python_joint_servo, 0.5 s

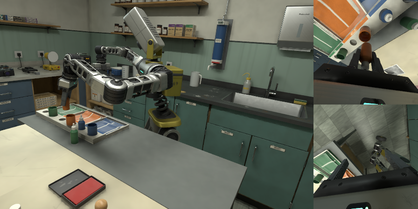R joints 137 74 -123 124 -69 92 113, 330 -290 162, -3 8 -100, -91 -41 0, 109. L joints 84 34 -68 92 76 -98 38, 521 145 144, 23 -6 -97, 28 96 0, 31. Torso joints 426. Base. Camera 380 1145 466, -30 -90 -31, -95 29 7
right.servo_j([2.389, 1.283, -2.147, 2.157, -1.197, 1.602, 1.974])
right.gripper.move(0.109)
left.servo_j([1.459, 0.601, -1.192, 1.614, 1.333, -1.703, 0.668])
left.gripper.move(0.031)
torso.move(0.426)
base.move(0.000, 0.000, 0.000)

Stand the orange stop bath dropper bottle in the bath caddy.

right.servo_j([2.389, 1.283, -2.147, 2.157, -1.196, 1.602, 1.974])
left.servo_j([1.442, 0.407, -1.248, 1.431, 1.254, -1.633, 0.680])
left.gripper.move(0.026)
